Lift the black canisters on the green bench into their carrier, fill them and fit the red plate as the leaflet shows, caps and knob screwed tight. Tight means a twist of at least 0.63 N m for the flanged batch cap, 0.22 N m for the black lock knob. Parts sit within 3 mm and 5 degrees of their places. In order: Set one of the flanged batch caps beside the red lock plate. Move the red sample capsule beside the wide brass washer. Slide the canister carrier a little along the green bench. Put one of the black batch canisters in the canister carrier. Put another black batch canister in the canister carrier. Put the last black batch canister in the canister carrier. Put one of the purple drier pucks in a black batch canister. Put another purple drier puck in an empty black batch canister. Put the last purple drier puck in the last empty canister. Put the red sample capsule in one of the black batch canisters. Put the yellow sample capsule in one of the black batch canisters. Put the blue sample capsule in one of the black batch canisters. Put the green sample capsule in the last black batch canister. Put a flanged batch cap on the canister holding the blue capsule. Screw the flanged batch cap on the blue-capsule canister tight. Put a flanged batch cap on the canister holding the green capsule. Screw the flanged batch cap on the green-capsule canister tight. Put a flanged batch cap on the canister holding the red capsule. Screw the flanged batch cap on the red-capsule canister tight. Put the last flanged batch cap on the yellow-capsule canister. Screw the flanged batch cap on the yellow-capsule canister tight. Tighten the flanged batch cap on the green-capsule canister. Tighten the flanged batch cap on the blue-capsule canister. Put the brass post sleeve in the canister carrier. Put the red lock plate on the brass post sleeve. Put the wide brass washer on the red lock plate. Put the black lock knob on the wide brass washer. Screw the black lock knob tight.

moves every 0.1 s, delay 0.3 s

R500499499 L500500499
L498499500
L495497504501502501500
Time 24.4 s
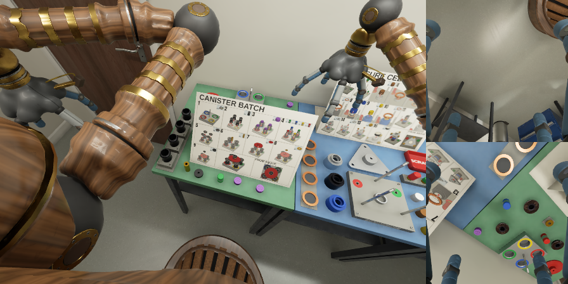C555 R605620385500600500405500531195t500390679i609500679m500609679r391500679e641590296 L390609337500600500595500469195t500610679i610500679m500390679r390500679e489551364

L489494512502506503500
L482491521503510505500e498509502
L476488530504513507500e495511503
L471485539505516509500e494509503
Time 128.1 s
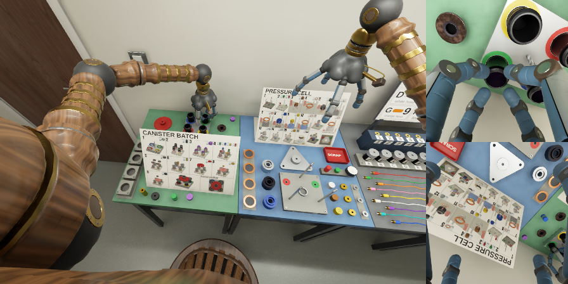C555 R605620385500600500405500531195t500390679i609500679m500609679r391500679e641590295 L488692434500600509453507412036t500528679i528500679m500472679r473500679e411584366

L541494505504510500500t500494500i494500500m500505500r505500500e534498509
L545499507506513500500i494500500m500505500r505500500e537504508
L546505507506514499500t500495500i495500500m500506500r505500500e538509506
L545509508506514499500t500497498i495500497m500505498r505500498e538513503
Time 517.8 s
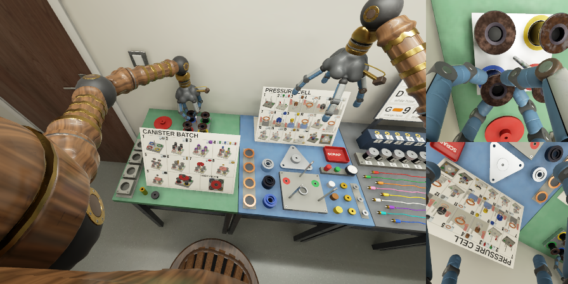C555 R605619386500600500405500531195t500390679i609500679m500609679r391500679e641589297 L470695438512598484553480418036t500520672i526493675m484465676r464511679e410595365

L500521493503506502500
L501522491505509503500e500503499
L501523490505513503500
L500524489505515502500
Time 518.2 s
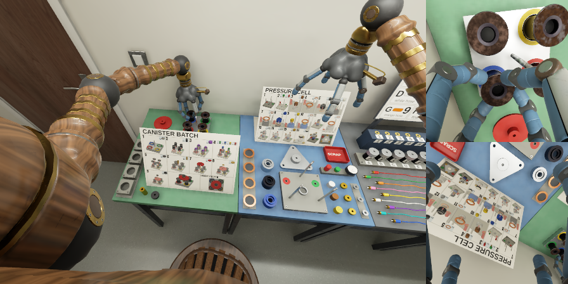C555 R605619386500600500405500531195t500390679i609500679m500609679r391500679e641589297 L470695438511598482548479415036t500520672i526493675m484465676r464512679e411595365

L501524490505513502500
L501524492504510502500t500490497i475507486r537490480
L501524493503508502500
L501524493503507502500
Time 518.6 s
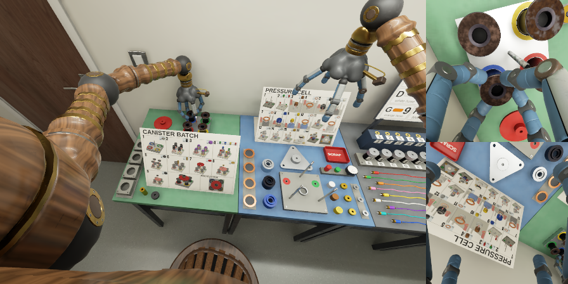C555 R605619386500600500405500531195t500390679i609500679m500609679r391500679e641589297 L470695437508598483535482408036t500519671i526493675m485463677r465510679e410594365

L500524493502507501500
L500524493502507501500
hold
L499524495502504501500
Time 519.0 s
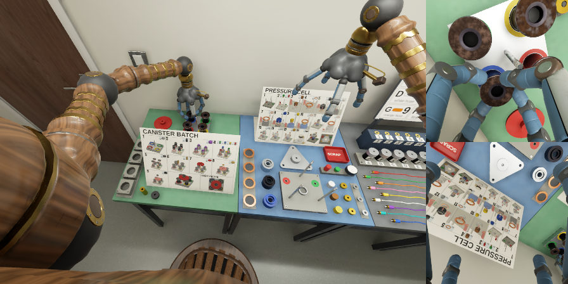C555 R605619386500600500405500531195t500390679i609500679m500609679r391500679e641589297 L470695437505599484527484405037t500519671i526493675m484463677r465510679e410593365

hold
hold
L496515500501499500500
L492508504501495500500
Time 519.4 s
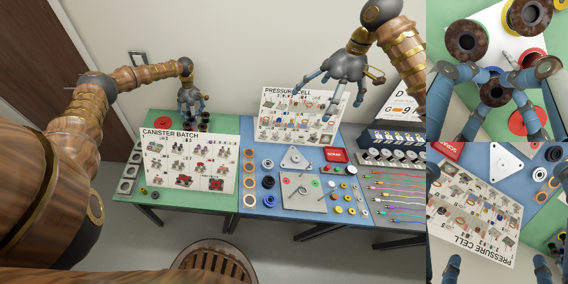C555 R605619386500600500405500531195t500390679i609500679m500609679r391500679e641589298 L470695436504599485523484404037t500518670i525497675m483461677r465510679e410593366

L492501506502495500500
L494497507502497501500t500493497i479499489m505527488r528495486
L496496505503499501500t500497499i491497496m499510496r509499497
Lt500500499i498496499m496500499r498502501
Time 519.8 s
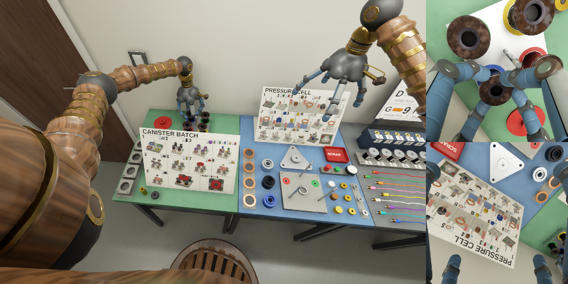C555 R605619386500600500405500531195t500390679i609500679m500609679r391500679e641589297 L468694437505599484529483406038t500519672i528501677m490462679r467509679e409593364

Lt500500499i499496499m496499499r497501500
Lt500501498i499496498m496499498r497500499
Lt500501499i500497498m498499498r498499499
Lt500508501i506498499m501495499r494498499
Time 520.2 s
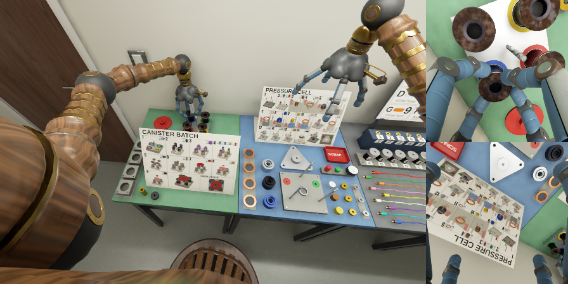C555 R605619385500600500405500531195t500390679i609500679m500609679r391500679e641589295 L468694437506599484531483406041t500521673i530503678m490460680r465510680e409592363

Lt500516505i510498501m507494500r494494500
Lt500517506i512499502m509496501r496493500
Li508500502m509500501r499494501
L500497499t500505502i503501501m506503500r500496500e507498503
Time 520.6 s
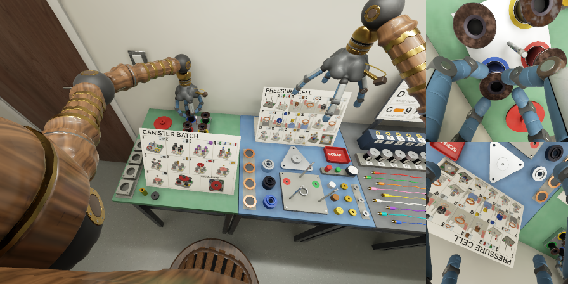C555 R605619385500600500405500531195t500390679i609500679m500609679r391500679e641589295 L467694437505599486531485406050t500526673i533500676m488457678r461509678e408592363

L500487499t500502501i500501501m503504500e504491504
L498476498t500501501
L485470493500499500500m501502500r500499500
L471468488
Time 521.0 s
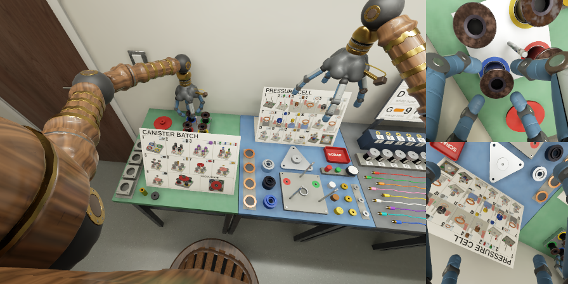C555 R605619384500600500405500531195t500390679i609500679m500609679r391500679e641589295 L467693437505599486531486406065t500541678i542500678m499456679r458501679e408590363

L461469483500499500500
L458472479501498500500e461483483
L457475476501498500500e461483480
L457478473500498500500t500498500i497500500m500502500r503500500e463487478
